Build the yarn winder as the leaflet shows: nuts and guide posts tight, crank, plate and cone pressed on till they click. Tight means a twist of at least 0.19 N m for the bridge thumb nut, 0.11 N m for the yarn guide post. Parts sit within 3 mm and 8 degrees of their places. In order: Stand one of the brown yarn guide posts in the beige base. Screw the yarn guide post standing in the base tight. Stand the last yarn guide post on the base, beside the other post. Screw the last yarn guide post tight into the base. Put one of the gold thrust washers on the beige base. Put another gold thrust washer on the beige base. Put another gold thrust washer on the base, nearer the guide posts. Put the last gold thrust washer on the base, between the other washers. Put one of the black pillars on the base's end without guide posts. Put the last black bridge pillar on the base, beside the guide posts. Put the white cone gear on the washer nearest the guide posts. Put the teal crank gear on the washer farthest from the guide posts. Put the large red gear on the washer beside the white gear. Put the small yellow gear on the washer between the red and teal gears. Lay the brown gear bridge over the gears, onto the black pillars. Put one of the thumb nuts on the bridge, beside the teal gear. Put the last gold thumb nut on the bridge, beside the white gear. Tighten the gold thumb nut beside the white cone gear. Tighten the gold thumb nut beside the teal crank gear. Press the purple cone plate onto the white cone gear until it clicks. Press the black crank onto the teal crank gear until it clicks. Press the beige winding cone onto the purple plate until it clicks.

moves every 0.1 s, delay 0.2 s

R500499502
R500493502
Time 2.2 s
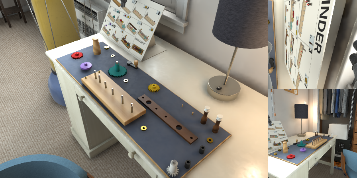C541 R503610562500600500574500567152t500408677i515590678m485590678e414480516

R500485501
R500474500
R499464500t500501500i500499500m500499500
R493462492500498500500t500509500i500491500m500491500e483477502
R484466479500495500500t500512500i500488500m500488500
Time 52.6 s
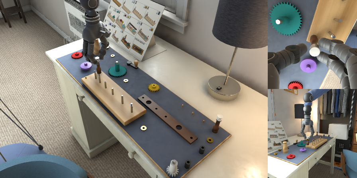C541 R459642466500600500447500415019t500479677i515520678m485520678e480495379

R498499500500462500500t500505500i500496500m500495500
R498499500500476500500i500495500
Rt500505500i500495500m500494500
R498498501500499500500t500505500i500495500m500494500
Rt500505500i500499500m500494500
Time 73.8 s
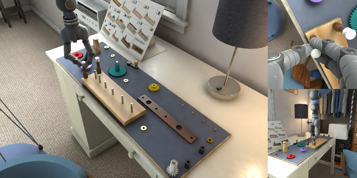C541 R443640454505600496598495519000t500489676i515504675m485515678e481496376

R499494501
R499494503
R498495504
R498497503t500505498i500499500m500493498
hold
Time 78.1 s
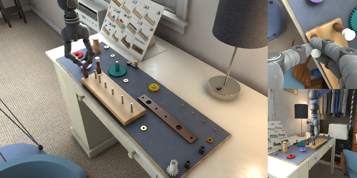C541 R443639454504600495598497519000t500489676i515504676m485516678e480496377

hold
hold
R499500501
R498501500
R498501500
R499501500
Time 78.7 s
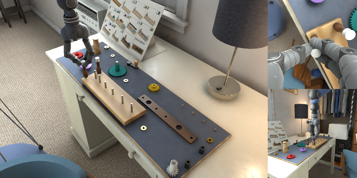C541 R442639454504600495598497519000t500489676i515504676m485516678e481496377

R499501500
hold
R498500501
R498500502
R499500501
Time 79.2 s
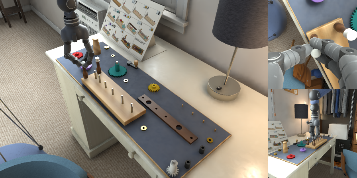C541 R442640454504600495598497519000t500489676i515504676m485516678e481496377

R499500500
R499501500
R499502500
hold
hold
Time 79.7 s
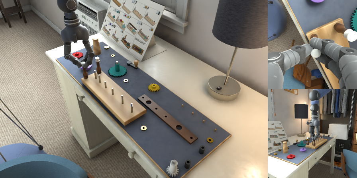C541 R442641454504600495598497519000t500489676i515504676m485516678e481497378

Rt500504499m500496499
Rt500501500i500501500m500499500
Rt500499500m500501500
Rt500498500i500502500m500502500
Rt500496500i500504500m500504500
Rt500496500i500506501m500505500
Rt500494500i500515502m500506500
Ri500518503
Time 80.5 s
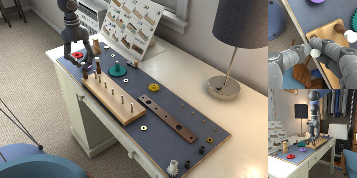C541 R442641454504600495598497519002t500486676i515504675m485518678e481497378

Ri500518503m500501500
Ri500510501m500496500
Ri500500501
R500500501503500502500i500496500
R502500500505500504500
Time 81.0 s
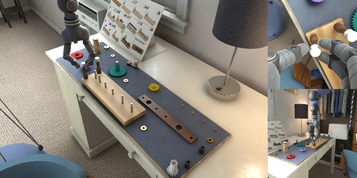C541 R443641454504600495598497519020t500480676i515523678m485522678e481497377

R502500498504500503500
R501499499
Ri500499500
hold
R498499501t500504500i500496500m500496500
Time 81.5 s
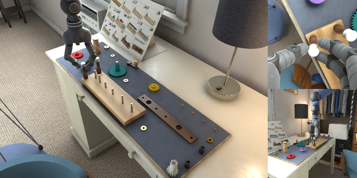C541 R444642454500600500598500519016t500480676i515519678m485519678e482500370

Rt500505500i500495500m500495500
Ri500495500m500495500
Rt500499500i500494500m500495500
R499499501500503500500i500494500m500500499
R499499501500517500500t500501500i500499500m500499500e500502499
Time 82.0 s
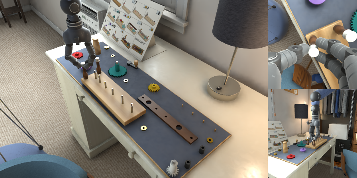C541 R443642454500600500598500519009t500483677i515514678m485515678e482500370

R499499501500533500500t500506498i500499499m500497499
R498499501500540500500t500509497i500498498m500494498
R499500501500542500500t500510496i500496498m500492497e502508496
R500500502500542500500t500508497
R500499502500542500500t500507498
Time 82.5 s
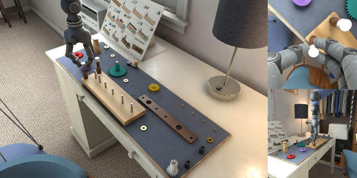C541 R443641454500600500598500479006t500484676i515511678m485514678e482501369

R500499502500542500500t500504499i500498499m500496499e502508496
R500500502500542500500
R500500502500541500500
R501500501500541499500t500506498i500497499m500494498e502508496
R501500501500542499500
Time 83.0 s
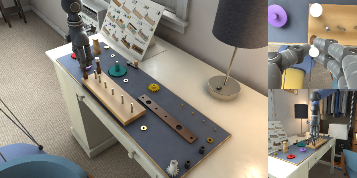C541 R444641455499600500554501416004t500485676i515510677m485514678e483504368

R501500501500542500500
R501500501500542500500t500507498i500496499m500493498e501508496
R501500501500542500500
R500500501500542500500
R500500500500542500500e501508496
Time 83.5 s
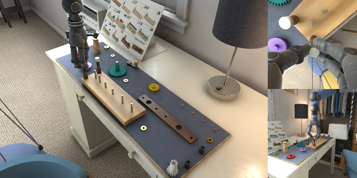C541 R444641455499600500479500402003t500486676i515510677m485514678e484508367

R500500500500542499500
R500500500500542499500
R500500500500542500500e501508495
R500500500500542500500
R500500500500542499500
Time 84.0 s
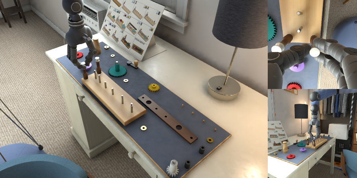C541 R445641454500600500416500446003t500487676i515510677m485514678e485511365

R500500500500541499500e501507495
R499500500500541500500
R499500500500542500500
R499501500500542499500e501506497
R499500501500542499500
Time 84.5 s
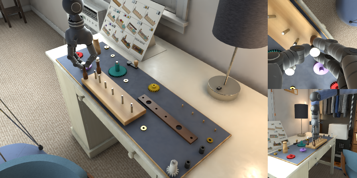C541 R445641453500600500402500520002t500487676i515510677m485513678e485514363

R499500501500542499500
R499501501500542500500e501508495
R499501501500542500500e500499498
R499501501500542500500e498486502
R499501501500542499500
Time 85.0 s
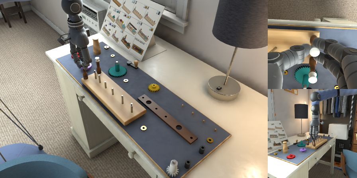C541 R444641453500600500452500588002t500487677i515510677m485513678e485516362

R499501501500542499500e500502499
R499501501500542500500
R499501501500542500500
R499501501500542500500e501508497
R499501502500539500500
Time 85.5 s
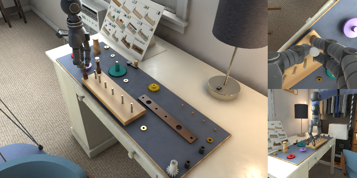C541 R444641453500600500528500596002t500486677i515509677m485512678e485516362

R500501502499524500500
R500501501499509499500
hold
hold
Rt500507497m500495498
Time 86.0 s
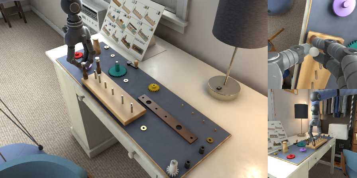C541 R443641454500600499567501574002t500486677i515509677m485512678e486517363

Rt500503498i500501500m500498499
Rt500497499i500507501m500504500
Rt500494500i500511501m500508500
R500500500t500493501i500512502m500508501
Rt500494501i500510502m500506501
Rt500498500i500504500
Ri500501500m500501500
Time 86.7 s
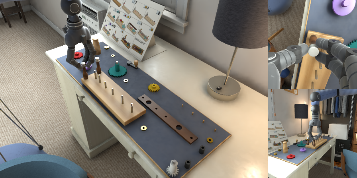C541 R444642453500600499567500574017t500479677i515519678m485519678e486517363

R498499501500497500500i500499500
R499499500500482500500i500499500e500498496
R500499500500467500500
R500498500500459500500e499494498
R500498500500458500500
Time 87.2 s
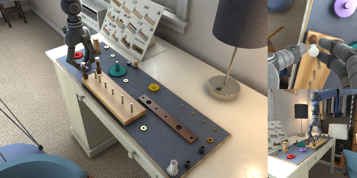C541 R444642453500600499559500581020t500478677i515521678m485520678e486516363

R500498500500458500500
R500499500500458500500e499497498
R500499501500458500500
R500499501500458500500e499495500
R501499501500458500500
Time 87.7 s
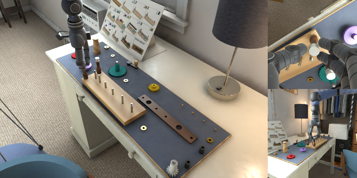C541 R444642453500600500477500597020t500478677i515521678m485520678e485513364

R501499501500458500500
R500499502500457500500e499495501
R499499502500458500500
R499499502500458500500
R499499501500458500500e499495500
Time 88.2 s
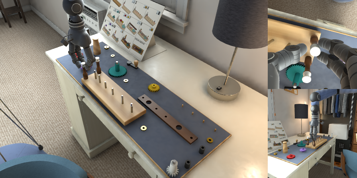C541 R445642454500600500419500559020t500478677i515521678m485520678e484510365

R499498501500458499500
R498498502500458499500
R498499503500458500500e499494502
R498499502500458500500
R498499501500457500500
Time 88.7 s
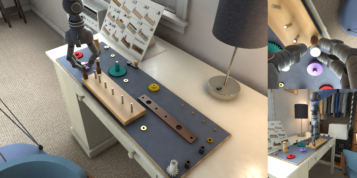C541 R445642454500600500401500484020t500478677i515521678m485520678e484507367

R498498501500458500500e499495500
R498498502500458500500
R498498502500458500500e499494501
R497499501500458500500
R497499500500458500500e499495500
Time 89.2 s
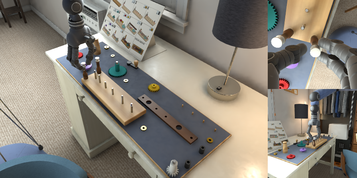C541 R445642455500600500449500414020t500478677i515521678m485520678e483503369

R497499500500458500500
R497498500500458500500e498494501
R497499500500458500500
R498499500500457500500
R498499500500458500500e499495500
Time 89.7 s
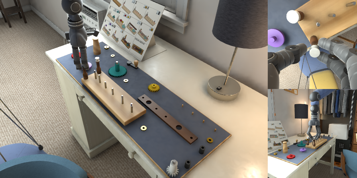C541 R444642455500600500525500403020t500478677i515521678m485520678e482499371

R498499499500458500500
R498499499500458500500e498494500
R498499499500458500500
R498498500500458500500e498494500
R498499499500458500500
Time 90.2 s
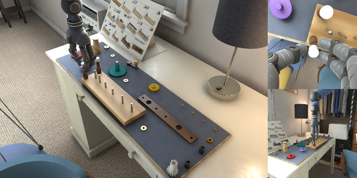C541 R444642454500600500583500444020t500478677i515521678m485520678e481496372

R498499499500458500500e498493501
R499499499500461500500
R499498500500475500500
R499499500500491500500
hold
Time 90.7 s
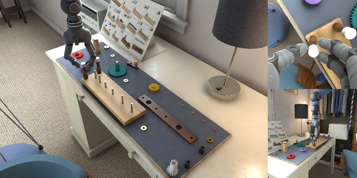C541 R444642454500600500598500522020t500478677i515521678m485520678e479492374

hold
Rt500504500i500495500m500495500
Rt500505500m500494500
Rt500505500i500495500m500494500
Rt500505500i500495500m500494500
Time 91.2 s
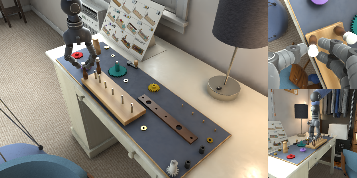C541 R444642454500600500597500525014t500481677i515517678m485517678e479492374

Rt500499500i500495500m500494500
Ri500495500m500499500
R499499500500503500500t500502499i500499500m500498499
R498499501500517500500t500513495i500494497m500492496
R498499501500533500500t500521491i500488494m500485493
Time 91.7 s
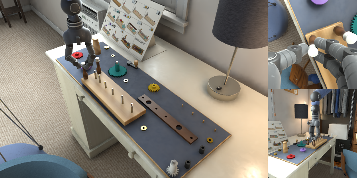C541 R444642454500600500597500523009t500481677i515512679m485513679e479492374

R499499502500541500500t500520491i500487493m500484493e502507497
R499499503500543500500t500520491i500486494m500484493
R499500503500543500500t500522489i500486494m500485493
R500500503500543500500t500523489m500484493
R500500503500542500500e503509496
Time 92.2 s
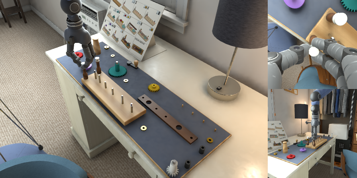C541 R443641454500600500589500454000t500486676i515507675m485508676e481495372

R500500503500542500500
R501500503500543500500e503509494
R501500502501543500500
R501500502501543500500e502508493
R502500502501543500500
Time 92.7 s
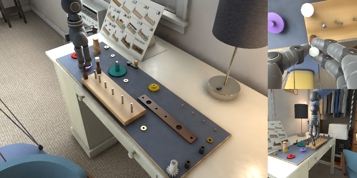C541 R444641455499600499537500407000t500487676i515508676m485508676e482498372

R502500502500543499500
R502500501500542499500
R502500501501542499500e502509493
R501501501501543499500
R501501500501543499500
